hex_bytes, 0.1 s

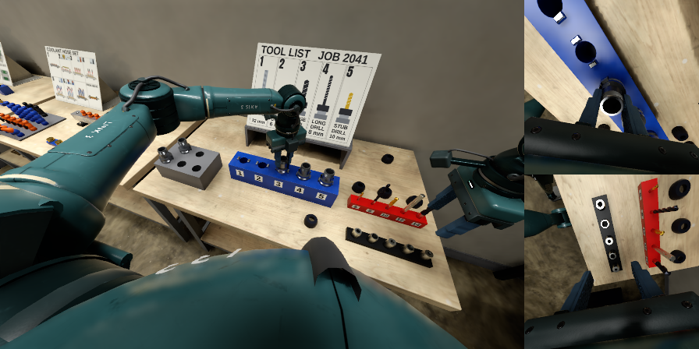R 386 345 180, 0 100 0, 35 0 94, 60. L 71 411 423, 1 100 0, 92 -1 39, 31. Base. Head 17 48. Camera 1336, 0 75 66, 100 0 0

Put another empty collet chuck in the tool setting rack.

8008008008008008007447FF80180E800800800FFF800800800800800
